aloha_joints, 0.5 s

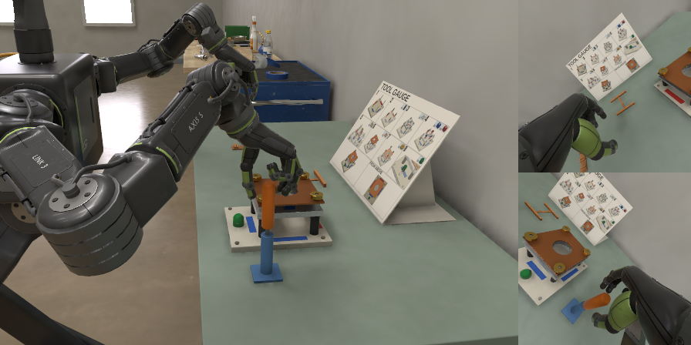R joints 77 62 -58 124 71 -84 43, 446 -218 184, 0 0 -100, 97 26 -1, 46, tips 15 16 124, 24 77 125, 6 77 125, -10 40 66, -21 39 60. L joints 90 61 -59 121 74 -97 55, 445 247 249, 0 0 -100, -100 0 0, 28, tips 15 -17 125, 15 -77 126, 6 -43 74, -10 -40 66, -21 -39 59. Torso joints 394. Base. Camera 318 -952 517, 14 92 -37, 99 -14 2
[1.571, 1.065, -1.034, 2.119, 1.291, -1.689, 0.955, 0.29, 0.015, -0.017, 0.125, 0.015, -0.077, 0.126, 0.006, -0.043, 0.074, -0.010, -0.040, 0.066, -0.021, -0.039, 0.059, 1.350, 1.082, -1.017, 2.171, 1.234, -1.465, 0.757, 0.48, 0.015, 0.016, 0.124, 0.024, 0.077, 0.125, 0.006, 0.077, 0.125, -0.010, 0.040, 0.066, -0.021, 0.039, 0.060, 0.394, 0.000, 0.000, 0.000]

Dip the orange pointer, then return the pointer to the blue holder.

[1.571, 1.065, -1.034, 2.120, 1.291, -1.689, 0.955, 0.29, 0.015, -0.017, 0.125, 0.015, -0.076, 0.125, 0.006, -0.043, 0.074, -0.010, -0.040, 0.066, -0.021, -0.039, 0.059, 1.350, 1.082, -1.017, 2.171, 1.234, -1.465, 0.757, 0.31, 0.015, 0.025, 0.124, 0.024, 0.069, 0.125, 0.006, 0.068, 0.125, -0.011, 0.040, 0.066, -0.021, 0.039, 0.060, 0.394, 0.000, 0.000, 0.000]
